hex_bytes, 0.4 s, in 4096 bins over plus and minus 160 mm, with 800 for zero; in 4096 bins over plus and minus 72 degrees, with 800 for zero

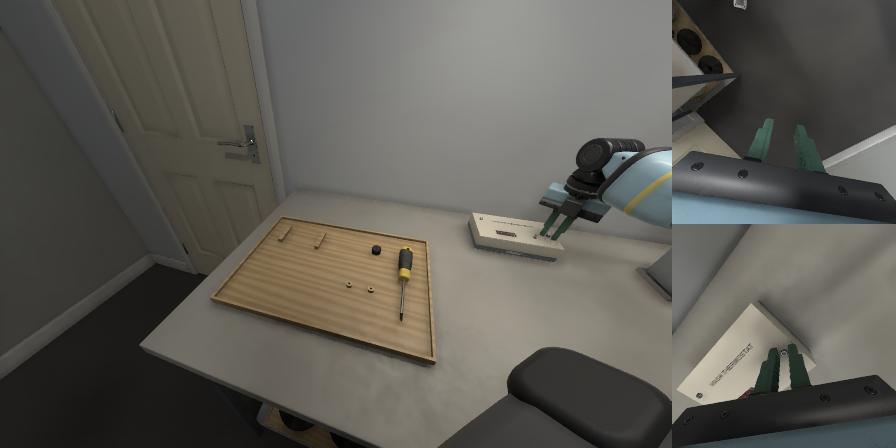R 567 368 466, -1 100 1, 66 2 -75, 14. L -651 322 37, -1 100 -1, -91 -1 -42, 30. Base. Head -25 36. Camera 427, 0 59 81, 100 0 0

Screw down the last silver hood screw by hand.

7FE8008047FA800913FD5800800800800800800BA2800800800800800
